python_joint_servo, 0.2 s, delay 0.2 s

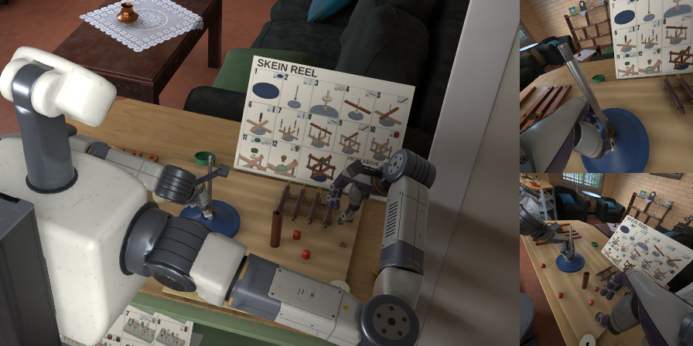R joints 22 77 -8 101 111 -79 -17, 456 -379 932, -21 27 -94, 79 62 0, 30, tips 14 24 125, 24 69 126, 7 69 125, -10 40 66, -22 39 59. L joints 63 11 -89 108 22 -103 132, 490 -61 774, 21 -30 -93, -82 -57 0, 10, tips 15 -28 125, 15 -63 126, 6 -43 74, -10 -40 66, -21 -39 60. Torso joints 591. Base. Camera -631 -614 1928, 72 28 -64, 40 -92 6
right.servo_j([0.378, 1.335, -0.132, 1.756, 1.937, -1.372, -0.304])
right.gripper.move(0.030)
right.move_thumb(0.014, 0.024, 0.125)
right.move_index(0.024, 0.069, 0.126)
right.move_middle(0.007, 0.069, 0.125)
right.move_ring(-0.010, 0.040, 0.066)
right.move_little(-0.022, 0.039, 0.059)
left.servo_j([1.093, 0.189, -1.551, 1.881, 0.376, -1.794, 2.299])
left.gripper.move(0.010)
left.move_thumb(0.015, -0.028, 0.125)
left.move_index(0.015, -0.063, 0.126)
left.move_middle(0.006, -0.043, 0.074)
left.move_ring(-0.010, -0.040, 0.066)
left.move_little(-0.021, -0.039, 0.060)
torso.move(0.591)
base.move(0.000, 0.000, 0.000)

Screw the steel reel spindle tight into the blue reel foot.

right.servo_j([0.376, 1.337, -0.130, 1.757, 1.939, -1.371, -0.304])
right.move_thumb(0.015, 0.025, 0.125)
right.move_index(0.024, 0.070, 0.125)
right.move_little(-0.021, 0.039, 0.060)
left.servo_j([1.128, 0.271, -1.579, 1.938, 0.394, -1.624, 2.164])
left.gripper.move(0.000)
left.move_thumb(0.016, -0.043, 0.120)
left.move_index(0.018, -0.045, 0.120)
left.move_middle(0.006, -0.044, 0.071)
left.move_ring(-0.010, -0.040, 0.063)
left.move_little(-0.020, -0.039, 0.056)
